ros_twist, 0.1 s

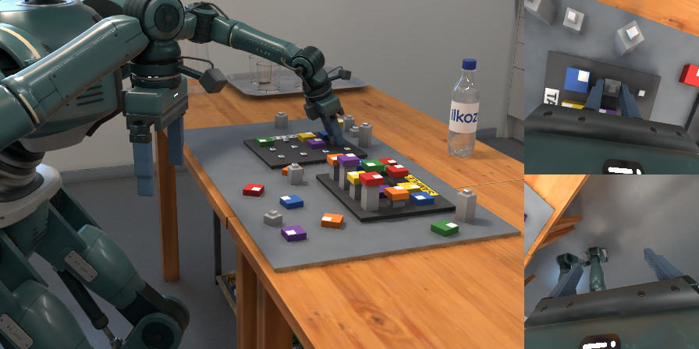R 355 -324 974, 0 0 -100, 0 -100 0, 110. L 504 489 777, 32 20 -93, 53 -85 0, 29. Base. Camera 678 -1183 1308, -20 92 -35, 98 21 0

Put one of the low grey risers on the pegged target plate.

right_twist: {linear: {x: 0.000, y: 0.000, z: 0.000}, angular: {x: 0.00, y: 0.00, z: 0.00}}
right_gripper: {position: 0.110}
left_twist: {linear: {x: 0.000, y: 0.000, z: 0.000}, angular: {x: 0.00, y: 0.00, z: 0.00}}
left_gripper: {position: 0.040}
cmd_vel: {linear: {x: 0.000, y: 0.000}, angular: {z: 0.00}}
